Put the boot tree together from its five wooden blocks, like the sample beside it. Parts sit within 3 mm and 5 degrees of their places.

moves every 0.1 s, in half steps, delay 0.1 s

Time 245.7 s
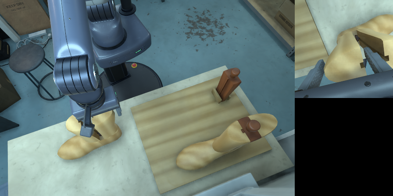C563 R461634299496600499406496467085e453536374

R501460503
R501454503
R505446503500502500500
R511444504500504500500
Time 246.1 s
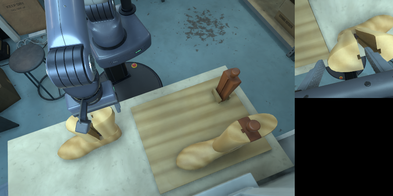C563 R462626299496600499406496467085e453535377

R530456512500512500500
R551474519500522500500
R565488523500528500500
R573494525499532497500
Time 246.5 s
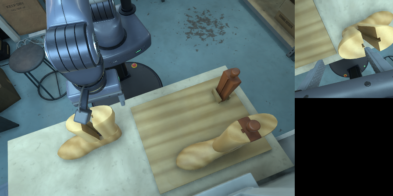C563 R468617301496600499403496476085e454534381

R572496527499532497500
R574496528501532498500
R575496526501532498500
R573498525499532497500
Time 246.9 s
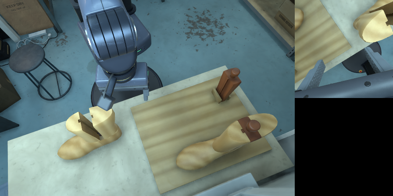C563 R484616307496600500400496500085e458533383

R573502525499532497500
R575506526499532497500
R574510528501532498500
R572510527501532498500
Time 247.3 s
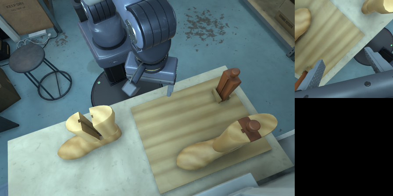C563 R501617312497600500403497524085e463534383

R572508527498532499500
R573508525498532499500
R573508525499532497500
R573508525499534497500
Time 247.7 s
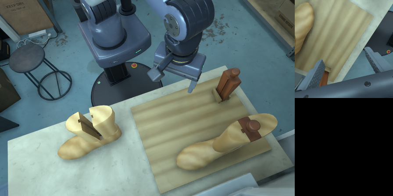C563 R517619317497600500411498546085e469536382

R570510526499534497500
R572508527501532498500
R572508527501532498500
R572508527499532497500
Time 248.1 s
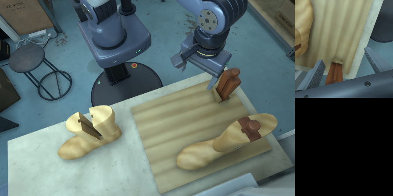C563 R533621323498600500426498567085e477538381

R572508527499532497500
R572508527499532497500
R570508526499534497500
R570510526499532497500
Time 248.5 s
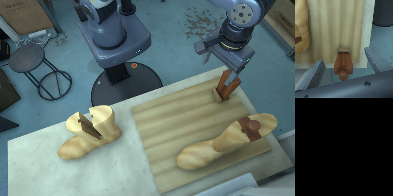C563 R549623328499600500444499583085e485542380

R563514522500528500500
R554520519500524500500
R535528511499514497500
R521534507499506497500
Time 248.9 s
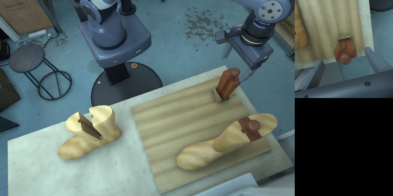C563 R563626333499600500463500593085e495548379

R509532505
R504528505
R500518504
R499510502
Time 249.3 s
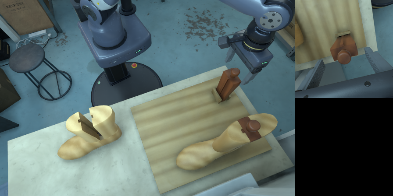C563 R566634334500600500466500594085e498550379

hold
hold
hold
R497498501500502500500
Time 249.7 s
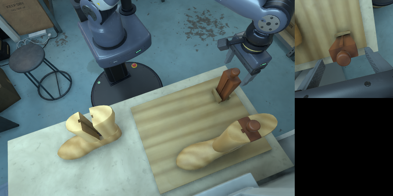C563 R566635334500600500466500594085e498551378

hold
R497500501
R497502501
R497506501
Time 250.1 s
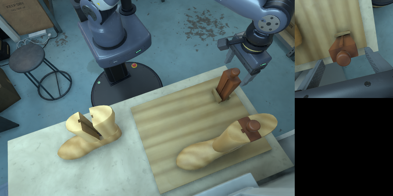C563 R567636334500600500467500594085e498551378

R497510501
R496514500
R496518500
R496520500
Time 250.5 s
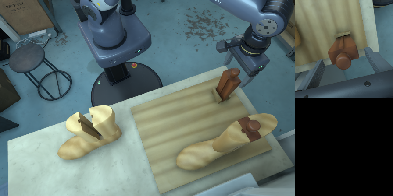C563 R566638334500600500467500594085e499551378

R497522501
R497522501
R496520500
R496514500
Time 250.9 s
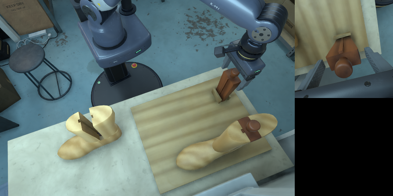C563 R566644334500600500467500594085e500552377

R497510501
R497506501
R497504501
hold
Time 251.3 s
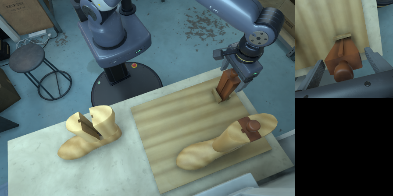C563 R566646334500600500467500594085e501553377

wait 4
R496496500
hold
R496498500
hold
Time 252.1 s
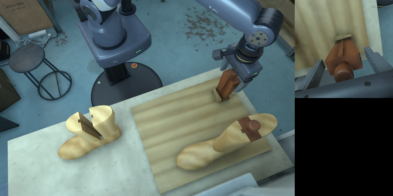C563 R566646334500600500467500594085e500553377

hold
R497498501500500500460
R497498501500500500460
R497498501500500500460
R497498501500500500460
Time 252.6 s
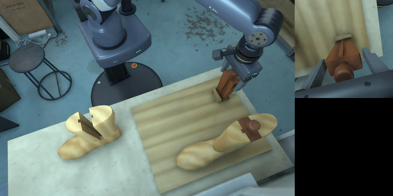C563 R566646334500600500467500594071e501553377

R497498501500500500460
R497498501500500500490
R497498501500500500490
R497498501500500500490
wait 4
R497496501
R497492501
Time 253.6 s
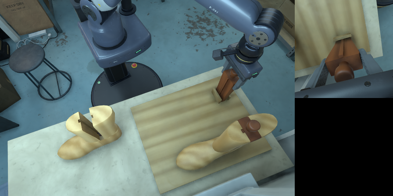C563 R566646334500600500467500594063e501553377

R497484501
R497476501
R498468499
R498462499
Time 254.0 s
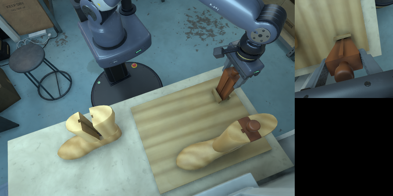C563 R566643334500600500467500594063e500552377

R496454500
R493448501
R485448498
R476452493
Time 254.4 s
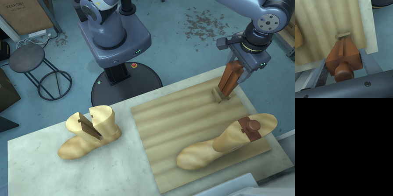C563 R565633334500600500467500594063e498550378

R459454486
R446460481
R439466482
R439466482
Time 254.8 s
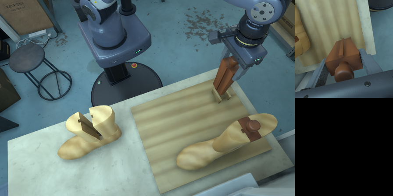C563 R556624331500600500467500594063e491545380

R439464482
R438464479
R440466480
R439466482
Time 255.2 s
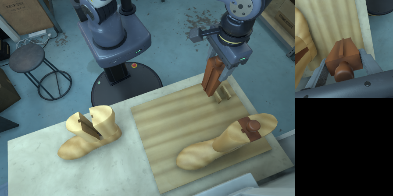C563 R544618326500600500467500594063e482540381

R437464481
R437464481
R437464481
R437464481
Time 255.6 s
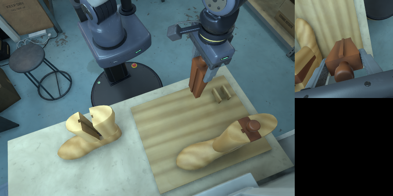C563 R531610322500600500467500594063e475537383

R440464480
R440466480
R440466480
R437466481
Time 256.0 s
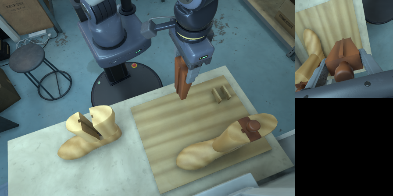C563 R518603318500600500467500594063e468534385

R437464481
R437466481
R440466480
R439466482
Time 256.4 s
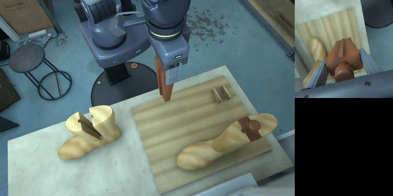C563 R505596313500600500467500594063e463533387

R440466480
R440468480
R437472478
R433480481
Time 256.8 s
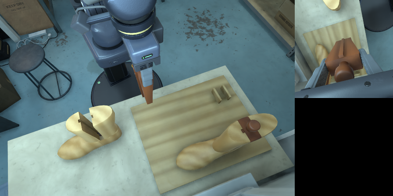C563 R492589309500600500467500594063e459532387

R433486481
R432490478
R432494478
R432496478
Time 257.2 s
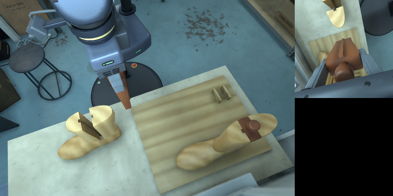C563 R477587304500600500467500594063e455532386

R432496478
R433496476
R437494478
R439494482
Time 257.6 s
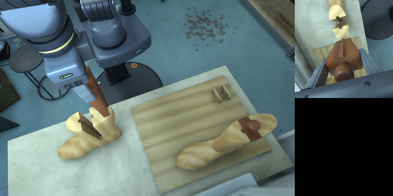C563 R463586299500600500467500594063e452533383

R447496484
R455500486
R465504489
R474510492
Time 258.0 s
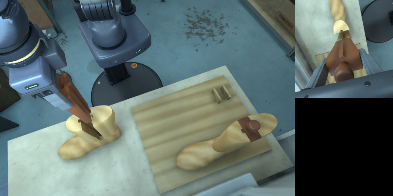C563 R452586295500600500467500594063e449534380

R486514497
R494516499
R497512501
R497508501
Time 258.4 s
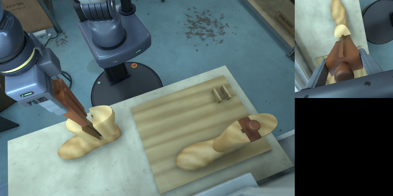C563 R449590294500600500467500594063e448534379

hold
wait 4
R502498501
hold
hold
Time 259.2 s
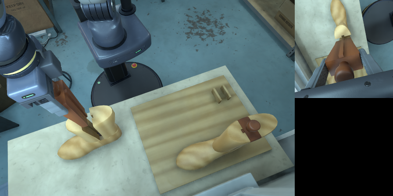C563 R449590294500600500467500594063e448534379

hold
R501500503
hold
R499502502
R498504503
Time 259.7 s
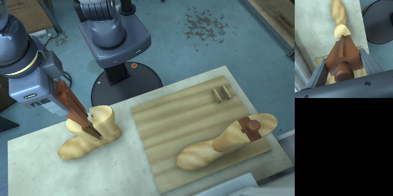C563 R449591294500600500467500594063e448534379

R498506503
R501506503
R501510503
R501514503
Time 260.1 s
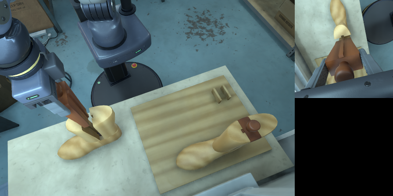C563 R449593294500600500467500594063e448534379

R499514502
R500514500
R500516500
R499516502
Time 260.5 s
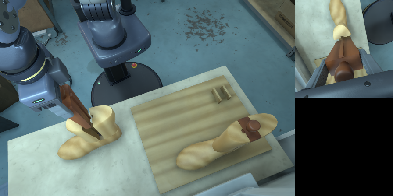C563 R450596294500600500467500594063e448534379

R499514502
R499514502
R500516500
R500516500
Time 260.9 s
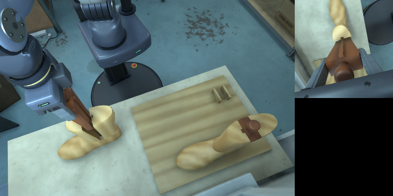C563 R449600294500600500467500594063e448534379

R499514502
R499512502
R499510502
R499508502
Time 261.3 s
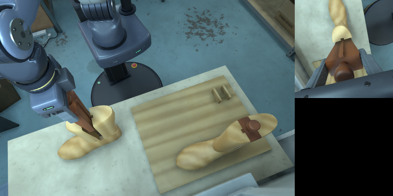C563 R449603294500600500467500594063e448534379

R499506502
R499504502
R499502502
R499500502
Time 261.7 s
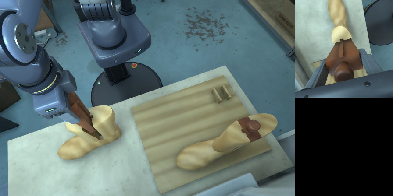C563 R449605294500600500467500594063e448534379

hold
hold
R499500502
hold
R499504502
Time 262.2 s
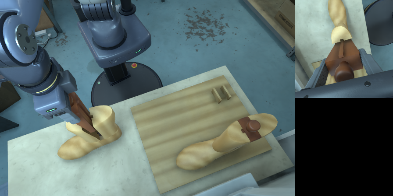C563 R449606294500600500467500594063e448534379

R499506502
R499508502
R499510502
R499514502
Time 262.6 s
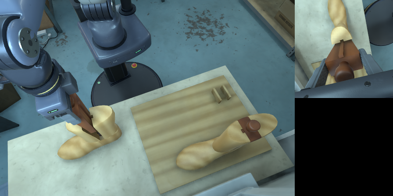C563 R449607294500600500467500594063e448534378

R499518502
R499520502
R499520502
R499520502
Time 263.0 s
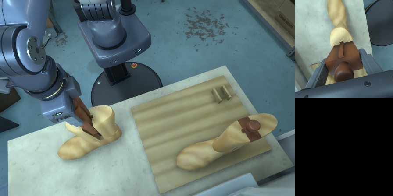C563 R449612294500600500467500594063e448534378

R499522502
R499522502
R499522502
R499520502
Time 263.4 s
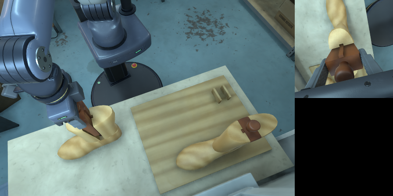C563 R449617294500600500467500594063e448535377

R499520502
R499520502
R499520502
R500518500
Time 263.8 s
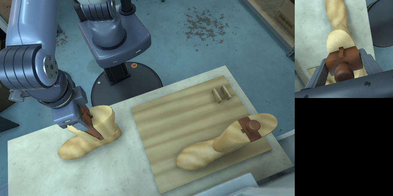C563 R449622294500600500467500594063e448536375

R500518500
R499516502
R499514502
R499510502
